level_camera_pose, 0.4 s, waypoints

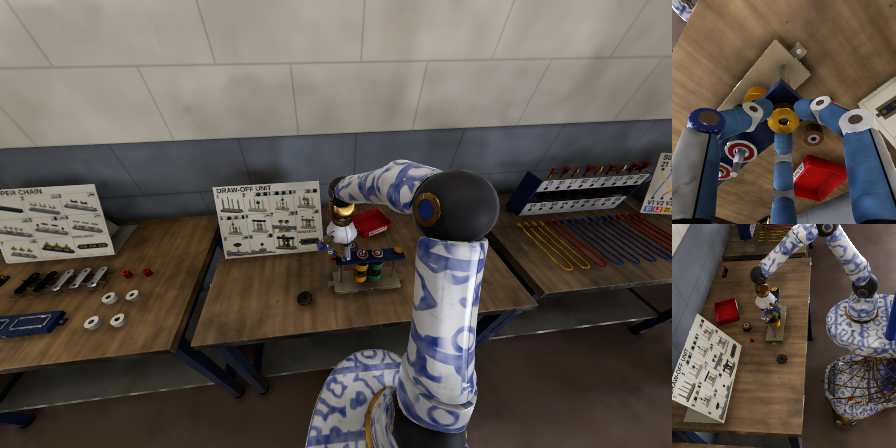R 18 580 479, 0 100 -1, -34 1 94, 23, tips 0 -19 146, 16 9 146, -19 10 146. Base. Camera 1621, 0 68 73, 100 0 0
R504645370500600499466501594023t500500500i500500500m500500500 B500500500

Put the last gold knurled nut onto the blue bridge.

R504645370500600499550501587009t500513494i484492491m515491493
